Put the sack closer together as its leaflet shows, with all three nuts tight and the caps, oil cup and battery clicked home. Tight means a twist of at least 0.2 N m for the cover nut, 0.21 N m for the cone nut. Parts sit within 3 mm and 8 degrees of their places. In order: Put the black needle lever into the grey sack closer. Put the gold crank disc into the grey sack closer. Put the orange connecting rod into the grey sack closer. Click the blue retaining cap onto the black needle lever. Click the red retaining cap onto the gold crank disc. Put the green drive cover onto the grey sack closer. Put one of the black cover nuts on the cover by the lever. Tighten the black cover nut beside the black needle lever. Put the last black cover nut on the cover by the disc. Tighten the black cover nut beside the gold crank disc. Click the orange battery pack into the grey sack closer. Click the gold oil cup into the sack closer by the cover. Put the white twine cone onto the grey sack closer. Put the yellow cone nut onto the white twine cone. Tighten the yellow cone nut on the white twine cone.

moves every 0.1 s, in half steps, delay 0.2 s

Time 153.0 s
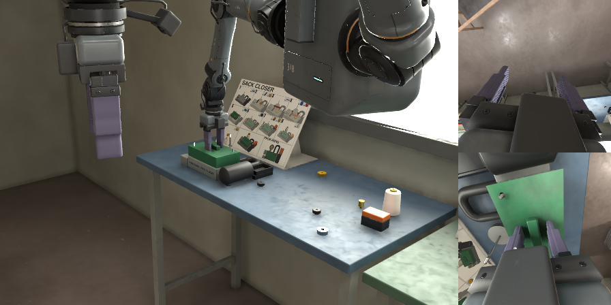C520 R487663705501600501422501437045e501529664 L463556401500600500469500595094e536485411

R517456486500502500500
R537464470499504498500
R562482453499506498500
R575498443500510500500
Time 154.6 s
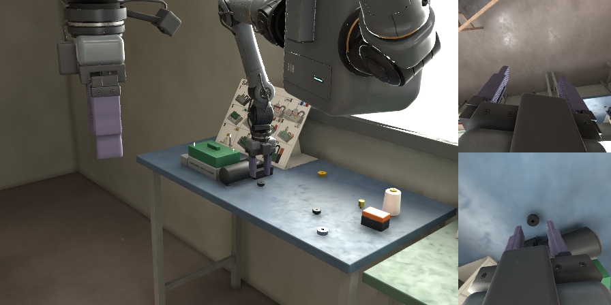C520 R528677672502600500410502457045e506534666 L463556401500600500469500595094e536485411

hold
hold
R504514499
R507526499
R506528498
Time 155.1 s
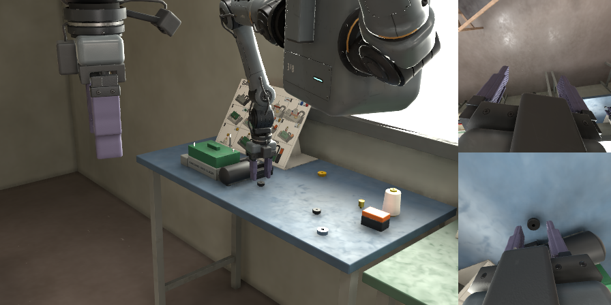C520 R528678671502600500410502457045e507537667 L463556401500600500469500595094e536485411

R502524499
hold
R500504500
hold
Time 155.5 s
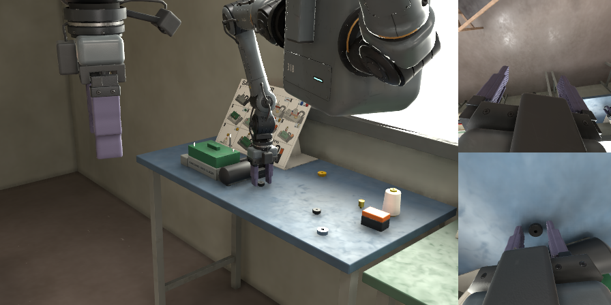C520 R529684671502600500410502457045e509542667 L463556401500600500469500595094e536485411

hold
R500500500500500500460
R500500500500500500460
R500500500500500500460
R500500500500500500461
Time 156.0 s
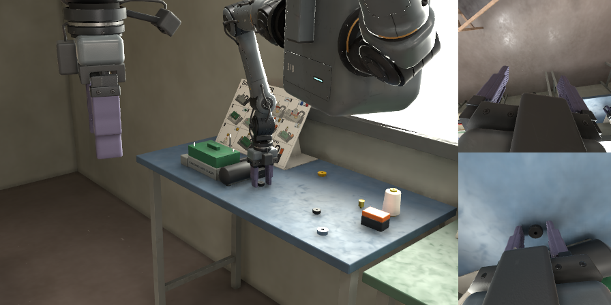C520 R529685671502600500410502457045e509542667 L463556401500600500469500595094e536485411

hold
hold
R500496500
R500478500
R500458500
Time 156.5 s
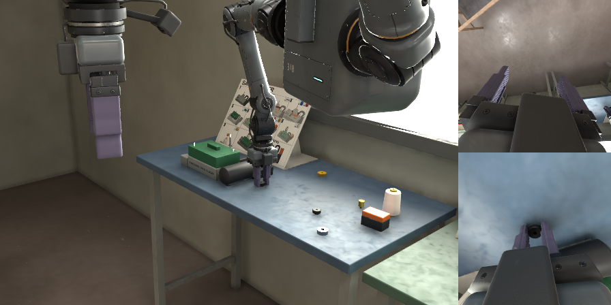C520 R529685671502600500410502457026e509542667 L463556401500600500469500595094e536485411

R503446500
R503446500
R502466499
R499488498
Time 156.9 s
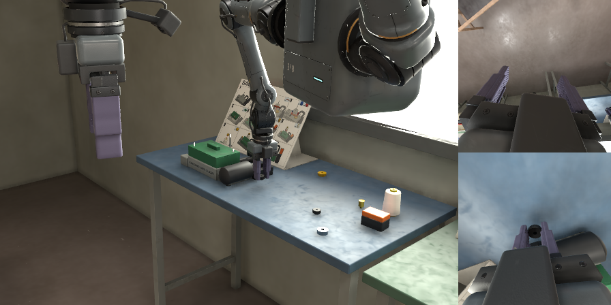C520 R530677671502600500410502457026e506535667 L463556401500600500469500595094e536485411

hold
hold
R485488510500510500500
R468472521500522500500
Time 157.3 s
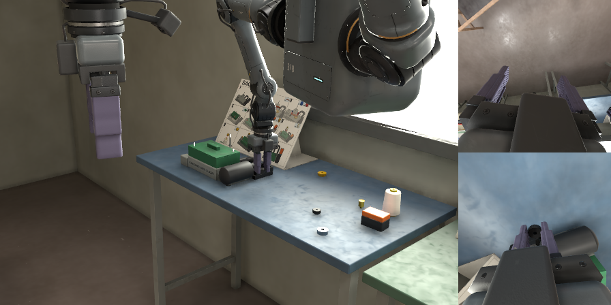C520 R530672671502600500410502457026e504531666 L463556401500600500469500595094e536485411

R448458537500536500500
R433452548500548500500
R423450554500558500500
R417454556500564500500
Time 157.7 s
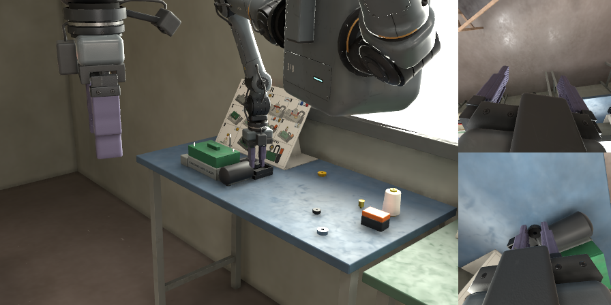C520 R523667675502600500404502472026e502526664 L463556401500600500469500595094e536485411

R416464555500566500500
R414474556500568500500
R414484559500570500500
R412492560500570500500
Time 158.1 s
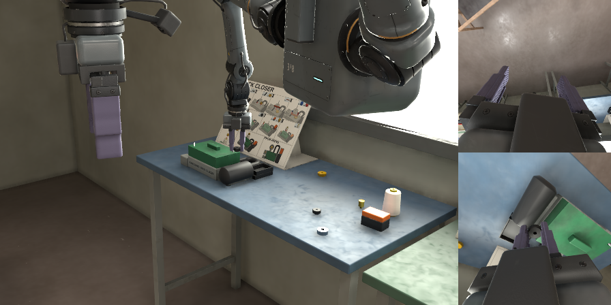C520 R505657688501600499402502518026e500516662 L463556401500600500469500595094e536485411

R413498562500568500500
R413500562502566499500
R420500557502558499500
R425502550503548500500
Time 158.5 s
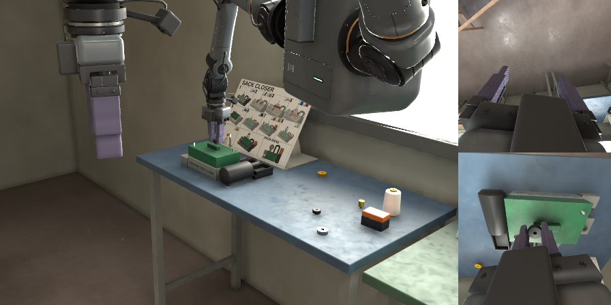C520 R485655702501600498424502565026e502520663 L463556401500600500469500595094e536485411

R437506540501536502500
R454508532501524502500
R477510519500512500500
R494512505500504500500
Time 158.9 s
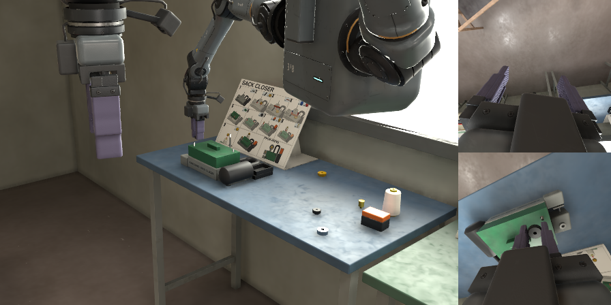C520 R469655714500600498454502589026e503532665 L463556401500600500469500595094e536485411

R500510500
R500506500
hold
hold
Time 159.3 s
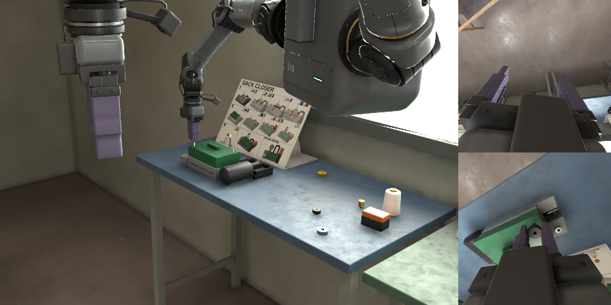C520 R466657716500600498459502591026e504539666 L463556401500600500469500595094e536485411

hold
R500502500
R502504499
R502508496
R503510498
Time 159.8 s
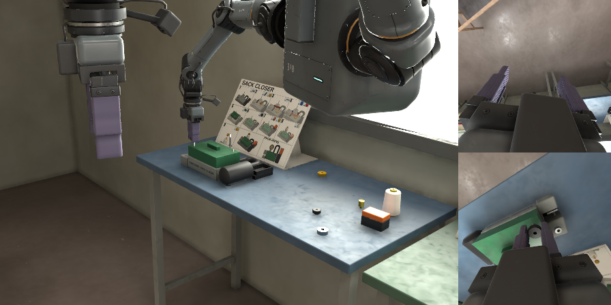C520 R466658716500600498459502591026e504540666 L463556401500600500469500595094e536485411

R502512499
R500512500
R500512500
R500508500
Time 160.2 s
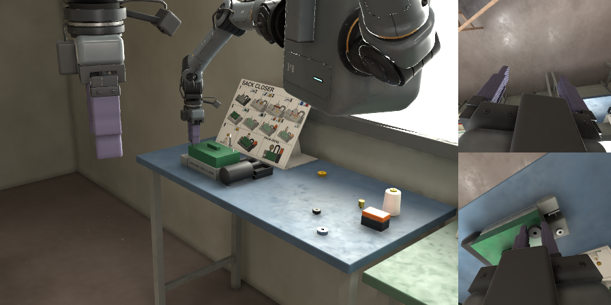C520 R466660716500600498459502591026e504541666 L463556401500600500469500595094e536485411

hold
R502504499
hold
hold
R502504499502546499500
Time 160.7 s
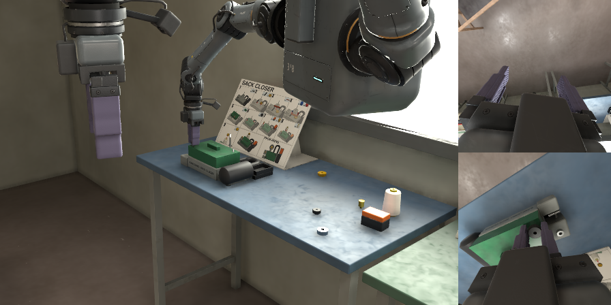C520 R466661716500600498459502591025e504544665 L463556401500600500469500595094e536485411

R502502499502590499500
R502502499500604500500
R500502497500606500500
R500502497500606500500
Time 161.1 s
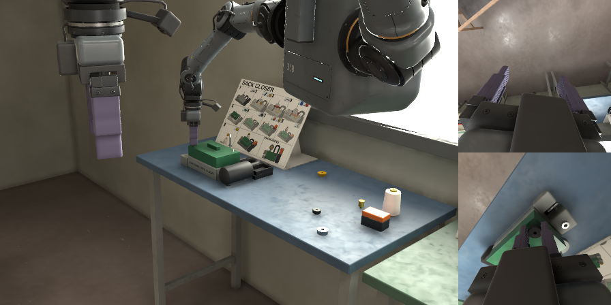C520 R466661716500600498500502600025e504544665 L463556401500600500469500595094e536485411

R500500497500606500500
R502500496500606500500
R502500496500602500500
R502500496499576498500
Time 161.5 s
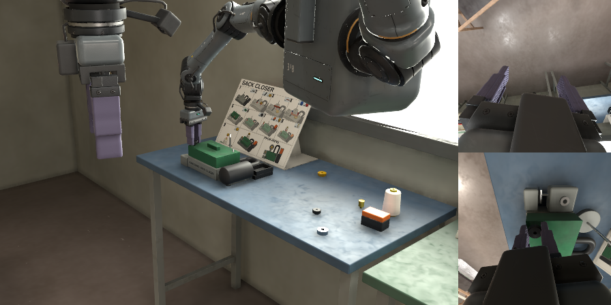C520 R467661717498600500572501569025e505544665 L463556401500600500469500595094e536485411

R501500494497552500500
R499500496498540501500
R499500496498538501500
R498500494497538500500
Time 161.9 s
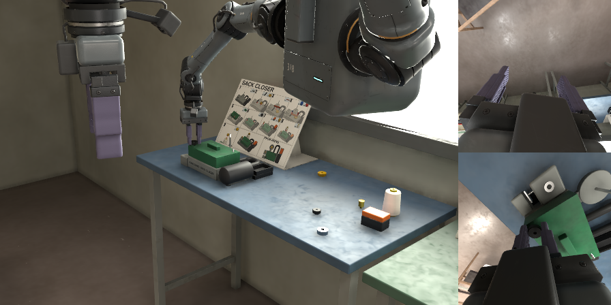C520 R468661718498600501597502524025e505544665 L463556401500600500469500595094e536485411

R499500496497530500500e512520503
R499500496498514501500e512512503
hold
R499500496500502500500
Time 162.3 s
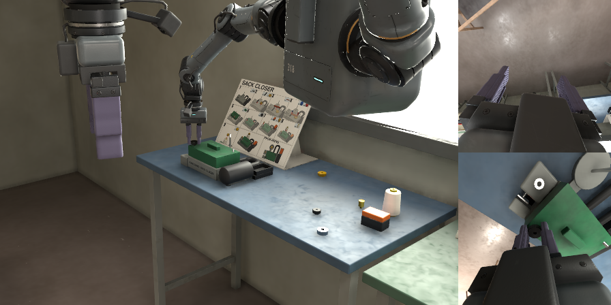C520 R469661718499600500600501501025e505546666 L463556401500600500469500595094e536485411

hold
hold
R499500496498500501515
R499500496498500501511
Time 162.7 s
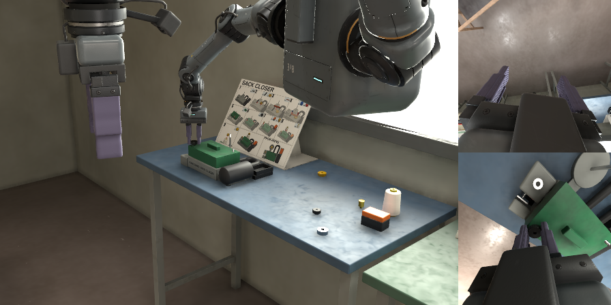C520 R469661718499600501600501499025e506546666 L463556401500600500469500595094e536485411

hold
R499500496500490500500
R500500500500450500500
R498498501500408500500e494496499
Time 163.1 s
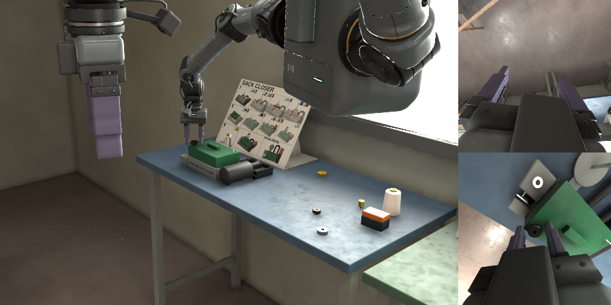C520 R469661717498600501600502500040e506546666 L463556401500600500469500595094e536485411

R500500500500388500500e496500498
R500502500500384500500e496498498
R500500500500384500500
R500500500500384500500
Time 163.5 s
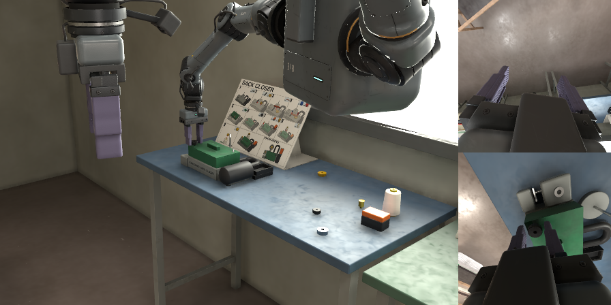C520 R468661717498600499577502563036e505545666 L463556401500600500469500595094e536485411

R499498498500382500500
R499500498500382500500
R498500501500384500500
R501500502500384500500
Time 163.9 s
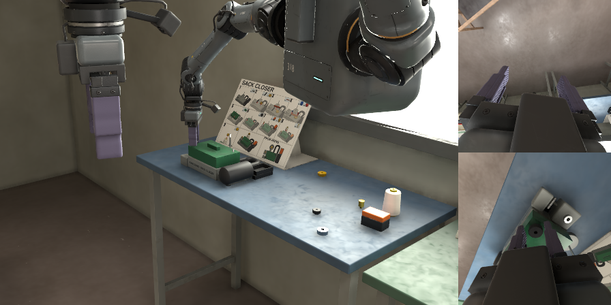C520 R467661716499600498499502600036e505544666 L463556401500600500469500595094e536485411

R503500500500384500500
R502500499500384500500
R500500500500384500500
R498500501500384500500
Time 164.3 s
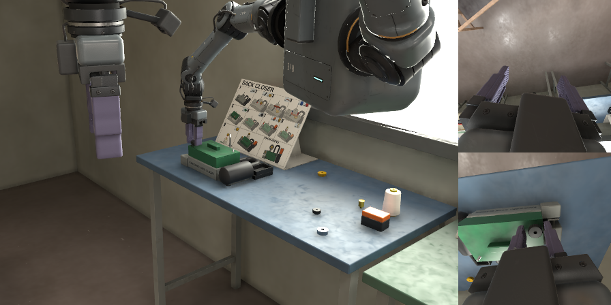C520 R467661715501600498422502563036e505544666 L463556401500600500469500595094e536485411

R498500501500384500500
R500500500501384502500
R500500500501384502500
R500500500500382500500
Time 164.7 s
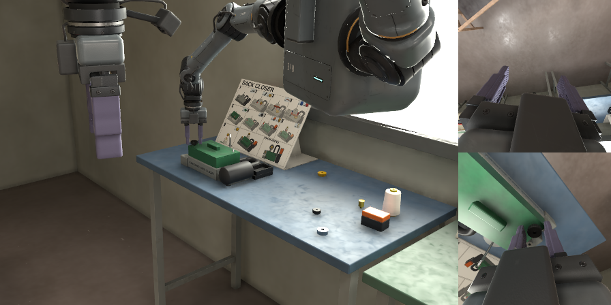C520 R468661714502600500402502480036e505545665 L463556401500600500469500595094e536485411

R499500498500384500500
R500500500500384500500
R500500500500382500500
R500500500500384500500
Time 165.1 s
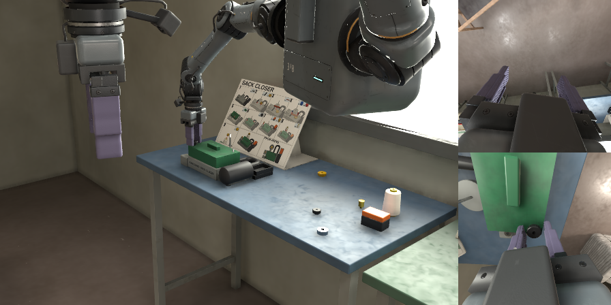C520 R469661714501600501453502411036e505544666 L463556401500600500469500595094e536485411

R500498500500384500500
R500498500500384500500
R500500500500384500500
R500502500500388500500
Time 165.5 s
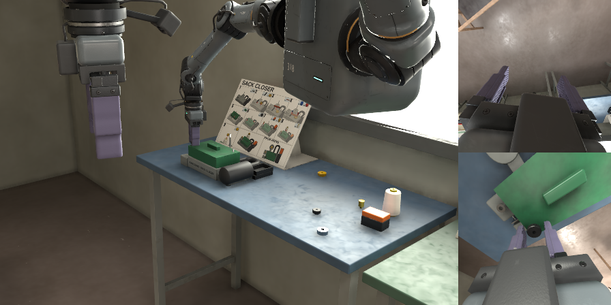C520 R469661716500600502539501408036e504544665 L463556401500600500469500595094e536485411

R500502500500418500500
R500500500500448500500
R500498500500462500500
R500500500500466500500
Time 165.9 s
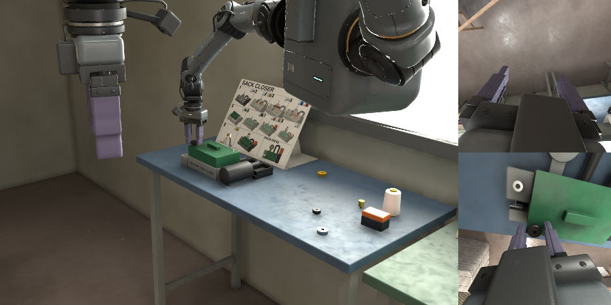C520 R469661717499600501590502456036e504544665 L463556401500600500469500595094e536485411

R500500500500466500500
R500500500500470500500
R500500500500480500500
R500500500
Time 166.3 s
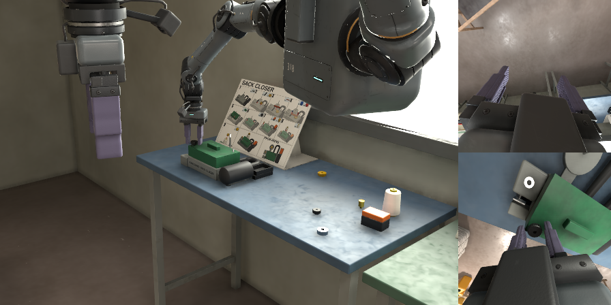C520 R469661717498600501598502481036e504543666 L463556401500600500469500595094e536485411

hold
hold
R500500500500500500464
hold
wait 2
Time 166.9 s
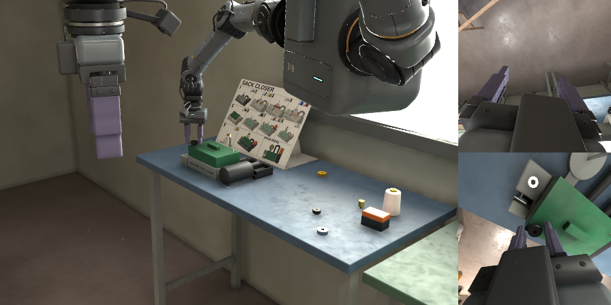C520 R469661717498600501599502487036e504543665 L463556401500600500469500595094e536485411

hold
hold
R500500500500518500500
R500500500500564500500
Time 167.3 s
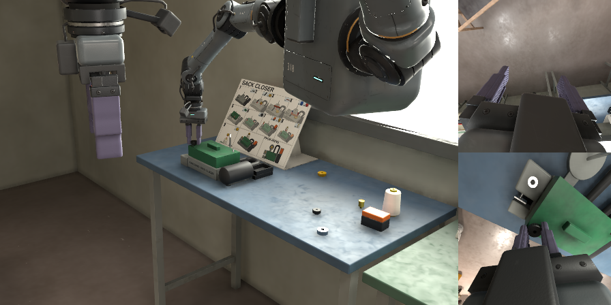C520 R469661717498600501599502487026e504543666 L463556401500600500469500595094e536485411

R500500500500602500500
R500500500500614500500
R500500500500616500500
R502500499500616500500
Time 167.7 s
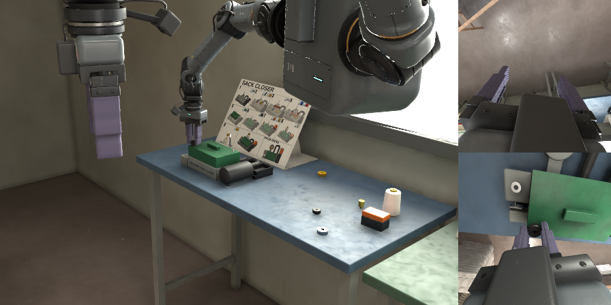C520 R469661716499600502578502438026e504543665 L463556401500600500469500595094e536485411

R502500499500616500500
R502500499500618500500
R502500499500616500500
R500500497500616500500
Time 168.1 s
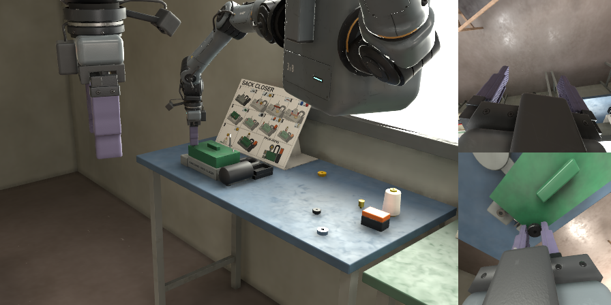C520 R469661715500600502501502400026e504544665 L463556401500600500469500595094e536485411

R500500497500618500500
R500500497500618500500
R500500497500616500500
R499500496500616500500
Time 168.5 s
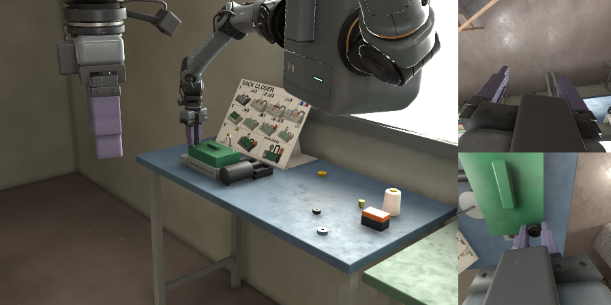C520 R468661715502600501423502436026e505544665 L463556401500600500469500595094e536485411

R499500496498618501500
R499500496498616501500
R499500496498616501500
R498500497498618501500
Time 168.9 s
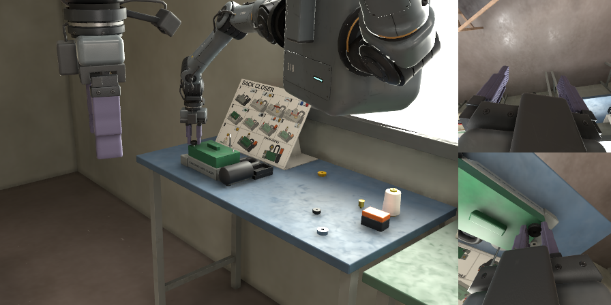C520 R467661715502600500402502519026e505544666 L463556401500600500469500595094e536485411

R498500497498616501500
R498500497498616501500
R498500497498616501500
R498500497500616500500
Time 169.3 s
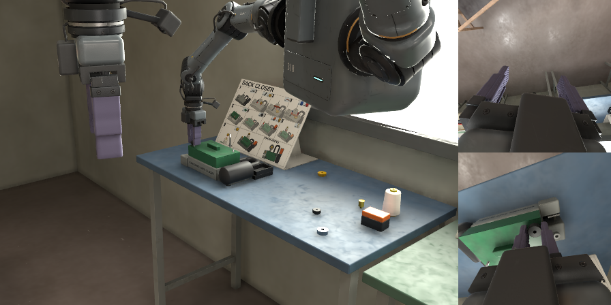C520 R467661716501600499452501588026e505544666 L463556401500600500469500595094e536485411

R498500497500616500500
R499502498501616502500
R497502500501616502500
R497502500501616502500e497498500
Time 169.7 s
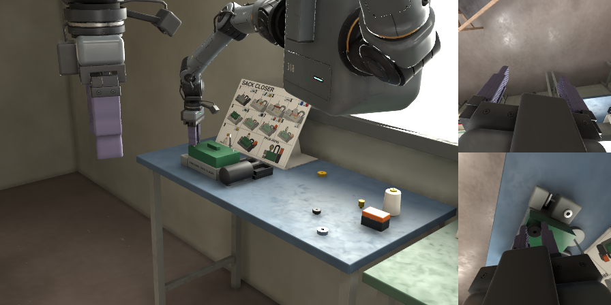C520 R467661717499600499538501593026e505545666 L463556401500600500469500595094e536485411

R497502500501604502500
R497502500500572500500
R497502500500546500500
R500502500501536502500
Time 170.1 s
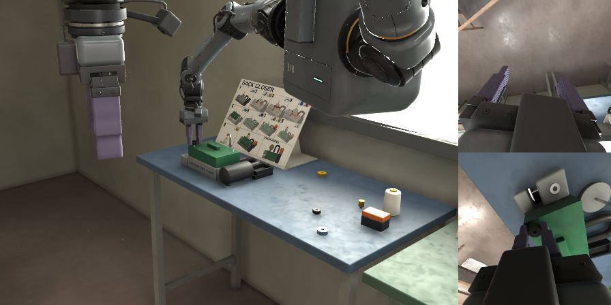C520 R468661717499600500593501537026e505544666 L463556401500600500469500595094e536485411

R500502500501534502500
R497502500500534500500
R497502500500534500500
R500502500501524502500
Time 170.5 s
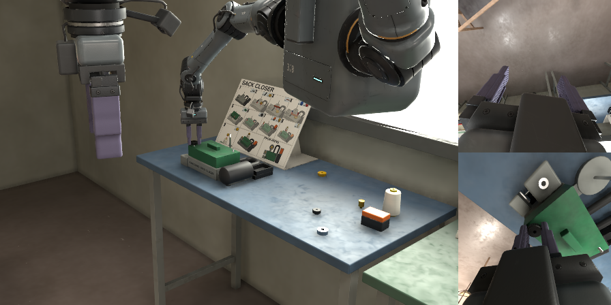C520 R468661717499600501600501510026e505544666 L463556401500600500469500595094e536485411

R500502500501510502500
hold
hold
R500502500501500502515
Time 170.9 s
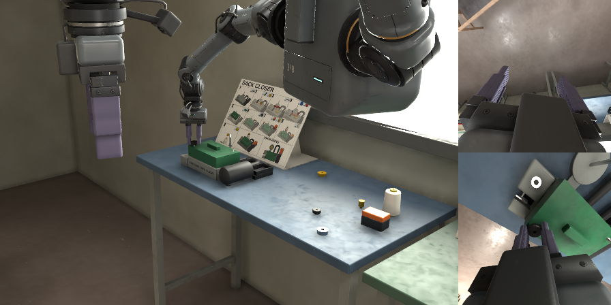C520 R469661717499600501600501495026e506547666 L463556401500600500469500595094e536485411

R500502500501500502510
Re506510501
hold
R497502500498490501500
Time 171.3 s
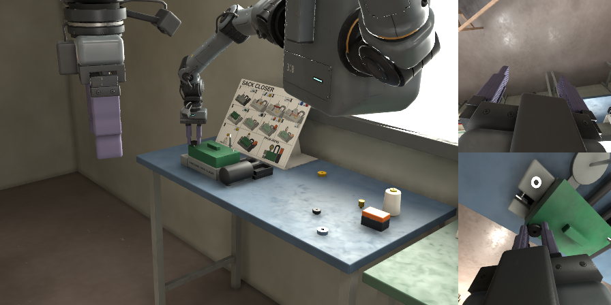C520 R469661717499600501600501495026e507547666 L463556401500600500469500595094e536485411

R500500503500450500500e503512500
R498498501500408500500e503506500
R501500502500388500500e496490501
R498500501500384500500
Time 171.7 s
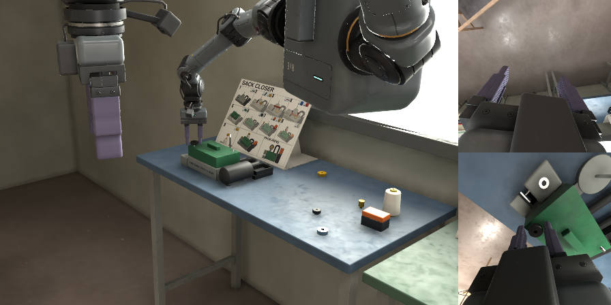C520 R468661717498600500598502521036e508549666 L463556401500600500469500595094e536485410

R500500500502384499500
R499500498500384500500
R502500499500384500500
R500500500500384500500
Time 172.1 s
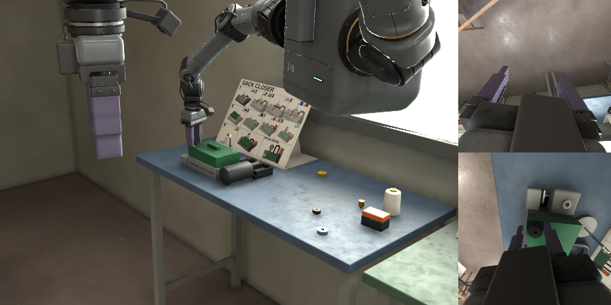C520 R467662717499600499546501589036e506546666 L463556401500600500469500595094e536485411

R501500502502384499500
R500500500500384500500
R498498501500384500500
R498498501500384500500
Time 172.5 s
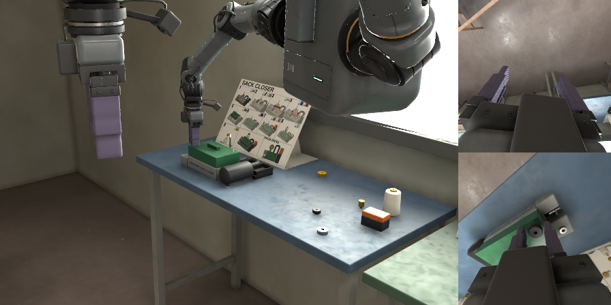C520 R467662716500600499461501592036e505544666 L463556401500600500469500595094e536485411

R500500500502382499500
R500502500502382499500
R500500500500384500500
R500500500500384500500
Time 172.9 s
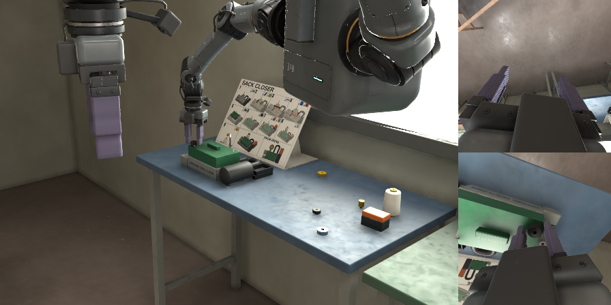C520 R467661715501600500404501527036e505544666 L463556401500600500469500595094e536485411

R500500500500384500500
R500502500500384500500
R500500500500384500500
R500500500500384500500
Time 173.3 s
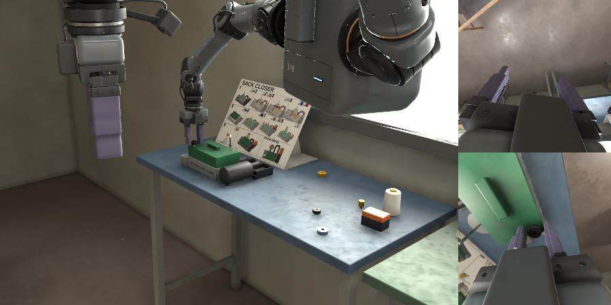C520 R468661714501600501418501443036e505544666 L463556401500600500469500595094e536485411

R498500501500384500500
R501500502502384499500
R500500500500384500500
R500500500500384500500
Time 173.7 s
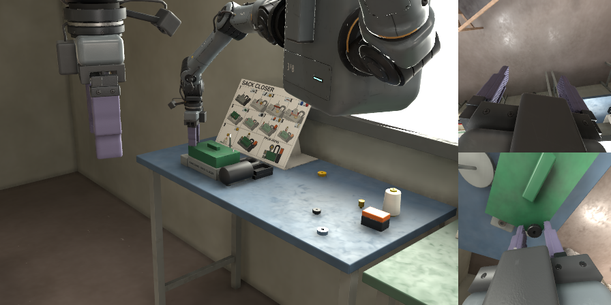C520 R469662715500600502492502400036e505544666 L463556401500600500469500595094e536485411

R499500498500384500500
R500500500500384500500
R500500500500384500500
R500500500500392500500
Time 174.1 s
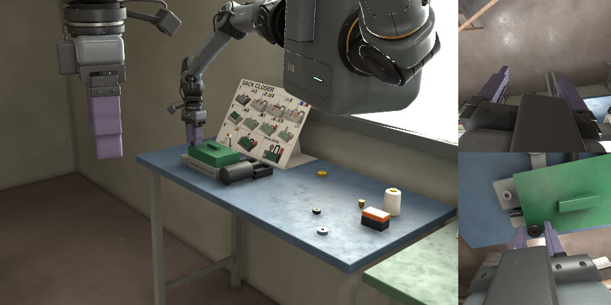C520 R469661716499600502572502431036e505544666 L463556401500600500469500595094e536485411

R500500500500432500500
R502500499500476500500
hold
hold
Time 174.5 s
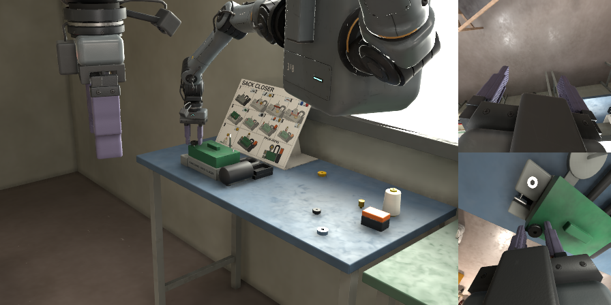C520 R469662717498600501599502487036e505544666 L463556401500600500469500595094e536485411

R500500500500500500464
hold
hold
hold
hold
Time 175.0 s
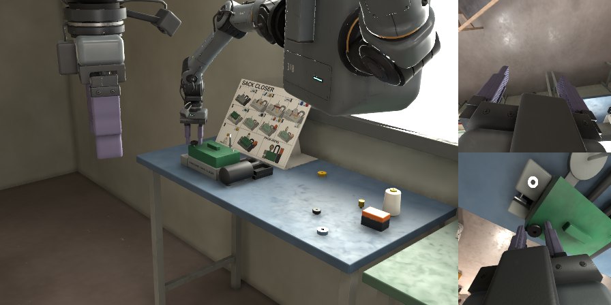C520 R469661717498600501599502487033e505543666 L463556401500600500469500595094e536485411

hold
R500500500500508500500
R500500500500550500500
R498500501500594500500
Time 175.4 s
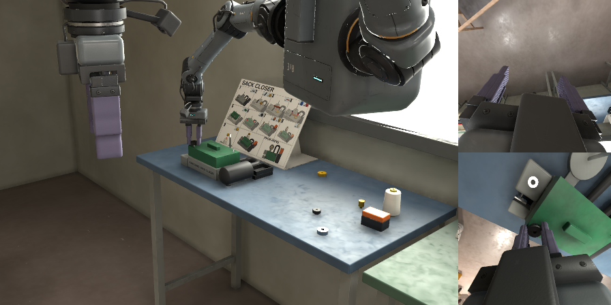C520 R469661717498600501599502487026e505543666 L463556401500600500469500595094e536485411

R500500500500612500500
R500500500500616500500
R500500500500616500500
R500500500500616500500
